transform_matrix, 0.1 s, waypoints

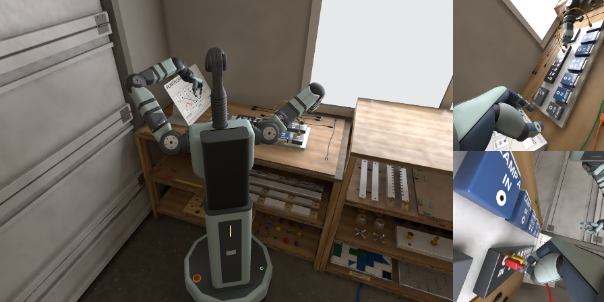R 484 -389 96, 73 11 -67, -14 99 1, 0, tips 10 43 100, 16 33 101, 5 37 55, -9 34 50. L 480 67 308, 0 0 -100, -71 70 0, 13, tips 13 -21 104, 13 -57 105, 5 -37 62, -9 -34 55. Base. Camera -1030 117 996, 81 -10 -58, -15 -99 -3
right matrix: -0.669 -0.138 0.730 0.484 -0.085 0.990 0.109 -0.389 -0.738 0.011 -0.675 0.096; gripper: 0.000; thumb: 0.010 0.043 0.100; index: 0.016 0.033 0.101; middle: 0.005 0.037 0.055; ring: -0.009 0.034 0.050
left matrix: -0.705 -0.709 -0.005 0.480 -0.709 0.705 -0.003 0.067 0.005 0.001 -1.000 0.308; gripper: 0.013; thumb: 0.013 -0.021 0.104; index: 0.013 -0.057 0.105; middle: 0.005 -0.037 0.062; ring: -0.009 -0.034 0.055
base: 0.000 0.000 0.000

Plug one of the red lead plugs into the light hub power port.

right matrix: -0.686 -0.131 0.716 0.481 -0.078 0.991 0.107 -0.393 -0.724 0.018 -0.690 0.088; thumb: 0.018 0.069 0.082; index: 0.022 0.008 0.080; middle: 0.005 0.038 0.053; ring: -0.009 0.035 0.048
left matrix: -0.703 -0.711 -0.005 0.481 -0.711 0.703 0.001 0.065 0.003 0.004 -1.000 0.308; gripper: 0.014; thumb: 0.013 -0.020 0.105; index: 0.013 -0.058 0.105
